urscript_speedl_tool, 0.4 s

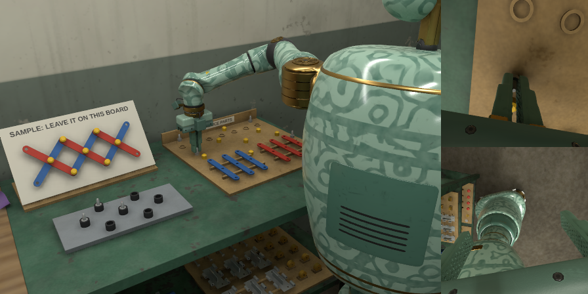R 705 296 908, 0 100 0, 82 0 -57, 110. L -97 594 1265, 0 100 0, 84 0 55, 7. Base. Camera 628, -1 42 91, 100 3 0

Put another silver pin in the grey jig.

speedl(in_tool([0.000, 0.000, 0.000, 0.00, 0.00, 0.00]), a=5) # right
rq_move(0) # right
speedl(in_tool([0.001, -0.001, -0.056, 0.00, 0.00, 0.00]), a=5) # left
rq_move(242) # left
set_base([0.000, 0.000, 0.000])
